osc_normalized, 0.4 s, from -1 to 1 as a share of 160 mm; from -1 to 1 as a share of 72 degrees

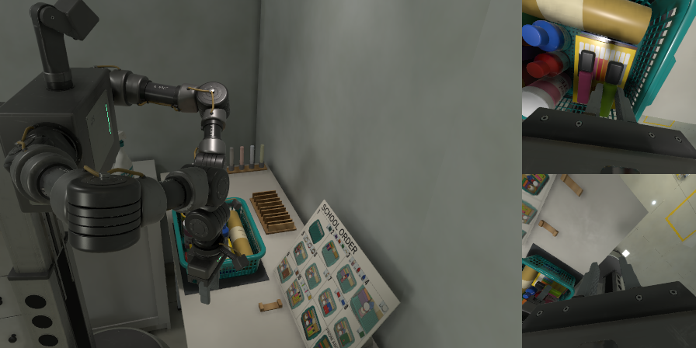R 427 -383 1103, 0 0 -100, -42 -91 0, 36. L 427 -43 950, 0 0 -100, 18 -98 0, 23. Base. Camera 452 -1072 1820, 10 86 -51, 100 -9 4

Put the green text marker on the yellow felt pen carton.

[0.000, 0.000, 0.000, 0.000, 0.000, 0.000, 0.34, 0.013, -0.013, -0.109, 0.000, 0.000, 0.000, 0.77, 0.000, 0.000, 0.000]
